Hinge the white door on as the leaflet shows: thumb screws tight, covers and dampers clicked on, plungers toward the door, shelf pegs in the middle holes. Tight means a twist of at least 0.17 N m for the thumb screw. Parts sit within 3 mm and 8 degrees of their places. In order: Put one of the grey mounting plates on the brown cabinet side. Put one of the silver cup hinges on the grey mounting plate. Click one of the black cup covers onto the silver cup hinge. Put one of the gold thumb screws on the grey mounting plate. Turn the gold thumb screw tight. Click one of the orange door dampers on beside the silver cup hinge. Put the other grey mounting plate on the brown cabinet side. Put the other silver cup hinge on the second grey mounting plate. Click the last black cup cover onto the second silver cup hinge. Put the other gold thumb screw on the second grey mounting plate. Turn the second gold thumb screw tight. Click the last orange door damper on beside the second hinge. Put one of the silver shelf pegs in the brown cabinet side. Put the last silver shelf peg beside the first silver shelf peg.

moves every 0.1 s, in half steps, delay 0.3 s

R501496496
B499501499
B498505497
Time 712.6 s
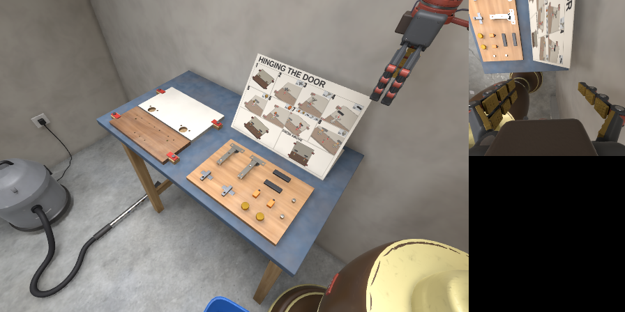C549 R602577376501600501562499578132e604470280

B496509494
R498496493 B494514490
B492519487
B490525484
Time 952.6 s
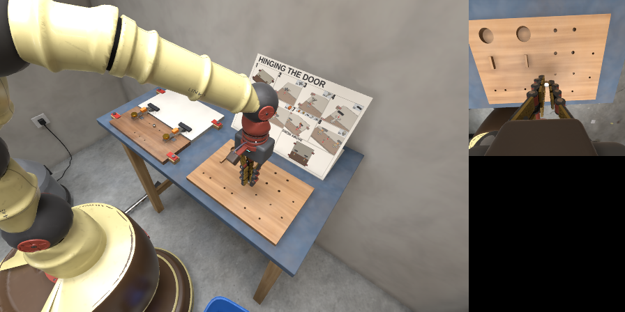C549 R515639350502600499578497438008e428526319

R403494570
R401496567
R399498567
R398498564
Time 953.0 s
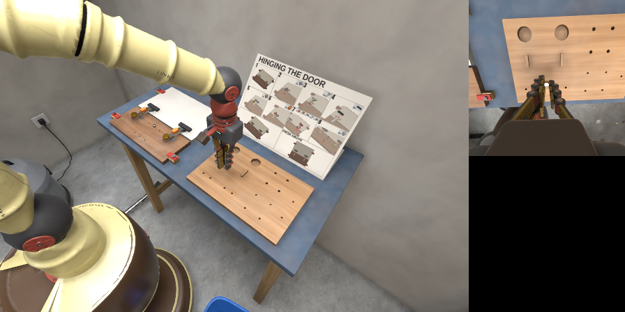C549 R496639365502600498578497438008e417523320

R397496562
R395496559
R396496557
R395500555
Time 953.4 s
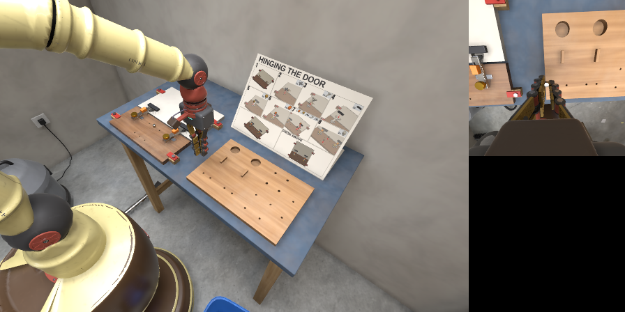C549 R475639379502600498578497438008e408521320

R395500553
R394500551
R394498551
R392498550
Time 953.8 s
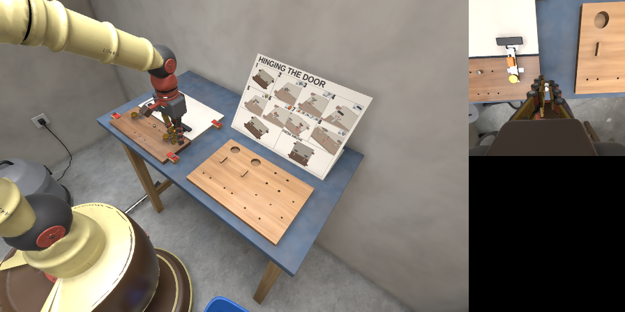C549 R454639391503600498578497438008e401520318

R393498548
R398502545
R408508540
R428520530
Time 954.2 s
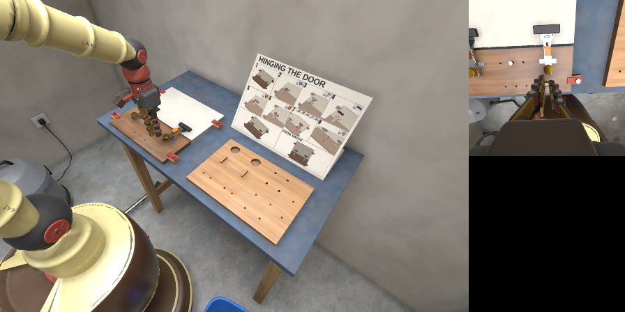C549 R432640401503600498578497438008e398520319

R449530522
R473530512
R488524505
R498512499
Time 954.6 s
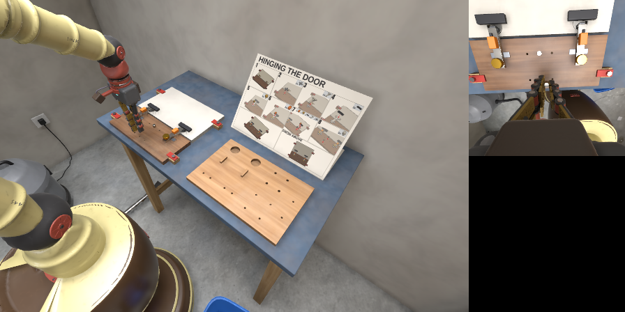C549 R415643408502600498578497438008e396521322

hold
hold
hold
hold
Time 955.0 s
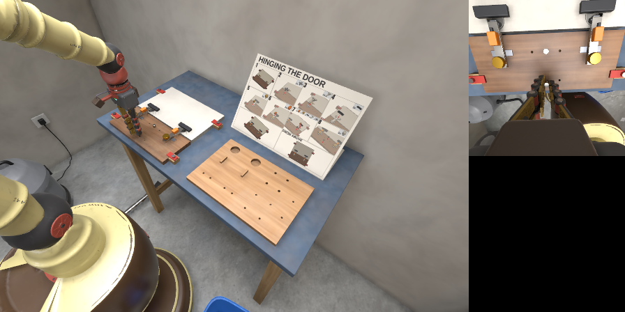C549 R412648410501600499578498438008e396522326

hold
R503498497
hold
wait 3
R501498496
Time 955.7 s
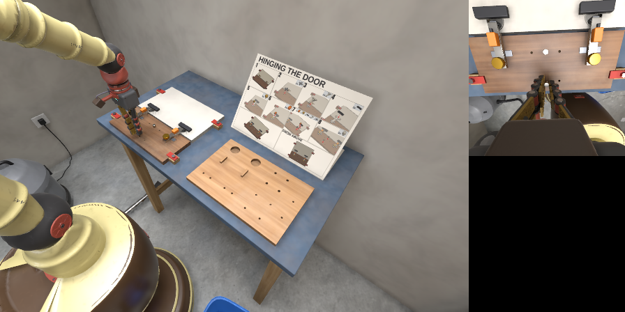C549 R413648410501600499578498438008e396522326

hold
R501500496
R499500496
R499502496
R499502497
R501504498
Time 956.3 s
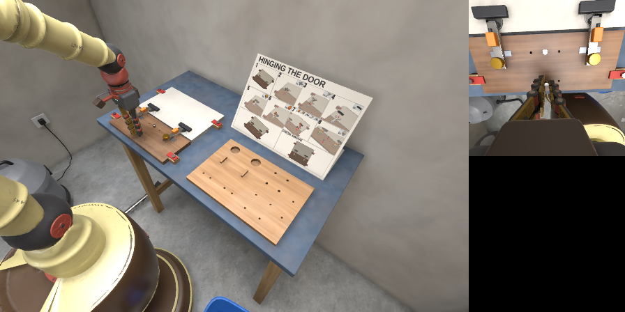C549 R413648409501600499578498438008e396522326

R501506498
R501506496
R501506496
R501506498
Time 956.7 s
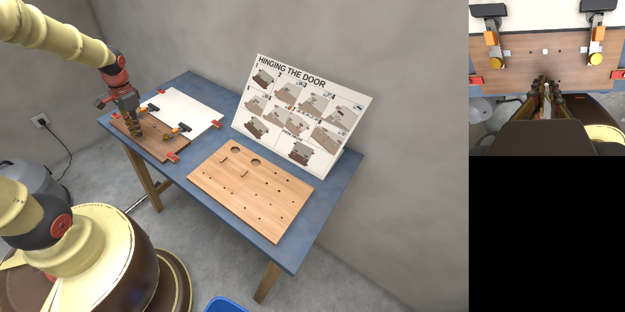C549 R413649409501600499578498438008e396522326

R499506497
R499506497
R499510497
R501498498
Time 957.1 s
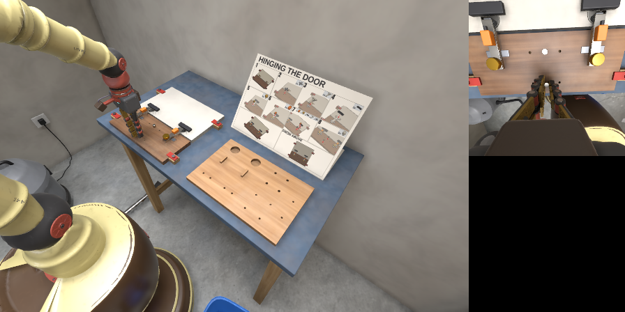C549 R413651409501600499578498438008e397523327

hold
hold
hold
hold
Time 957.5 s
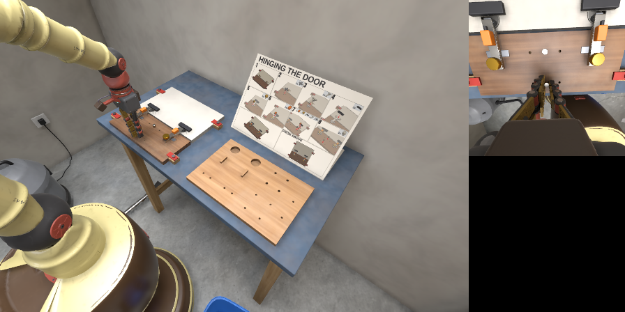C549 R413651409501600499578498438008e397523328

hold
R499498496500500500515
R499498496500500500513
hold
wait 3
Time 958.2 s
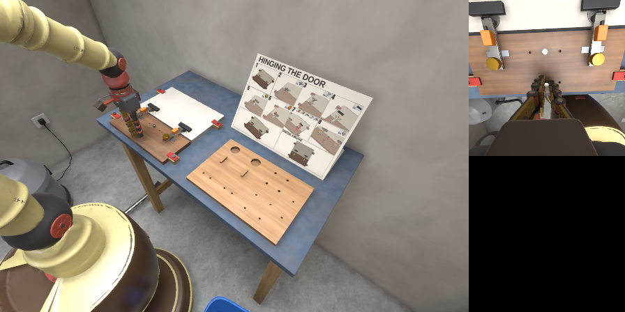C549 R413651409501600499578498438008e397523327

hold
hold
R501490498
R500478500
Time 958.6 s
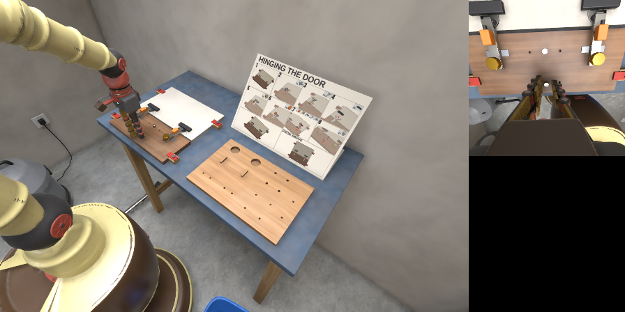C549 R413651409501600499578498438022e397523327

R503464503
R506450506
R514436515500500500540
R523424526500500500540
R532420537500500500540
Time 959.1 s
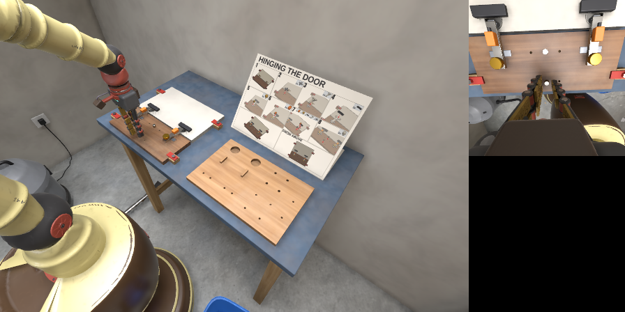C549 R413648410501600499578498438022e396522326

R543420551500500500540
R548426559500500500540
R550436562500500500540
R548448555501500498540
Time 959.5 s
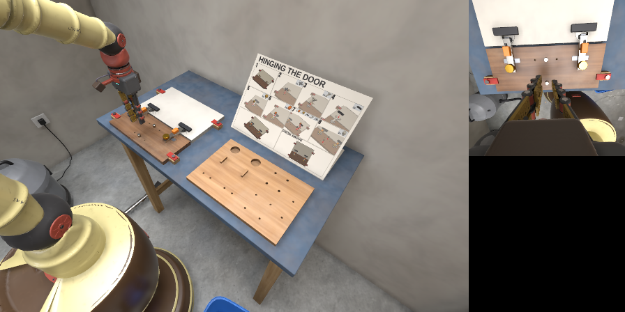C549 R417634415501600499578499438025e397520325

R540460546501500498540
R531470535501500498540
R523478526500500500540
R514486515502500501540
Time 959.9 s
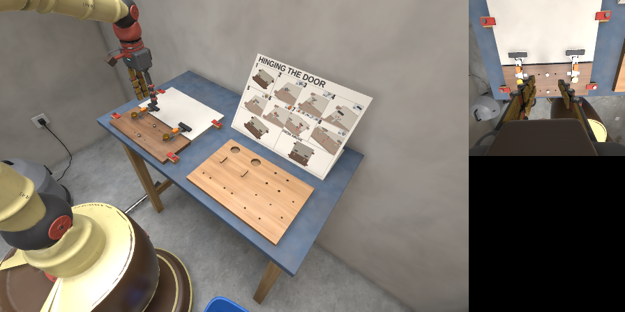C549 R427621427501600499578499438058e400521333

R506494506502500501536
hold
R499496496501500498500
hold
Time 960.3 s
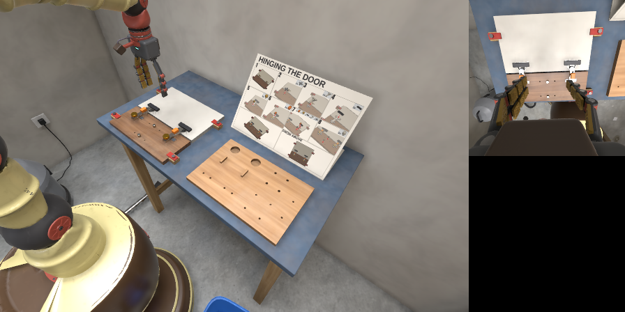C549 R432617434501600499578499438093e402522338

hold
hold
hold
hold
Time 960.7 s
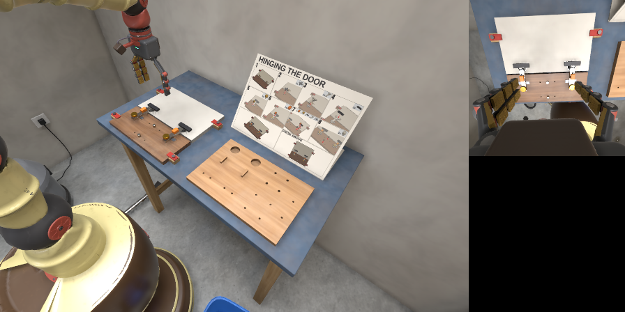C549 R432616434502600499578498438121e402522338

R501496498
hold
hold
hold
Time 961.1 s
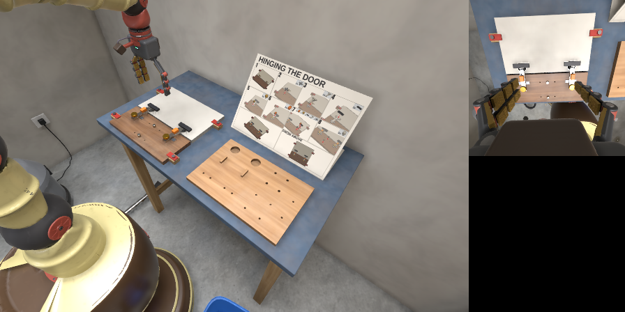C549 R432617434502600499578498438121e402522338

hold
hold
hold
hold
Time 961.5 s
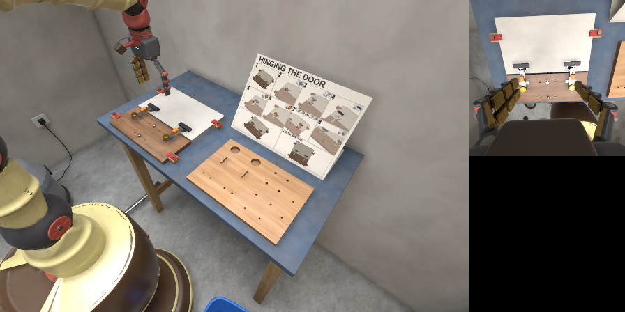C549 R432617434502600499578498438121e402522338

done
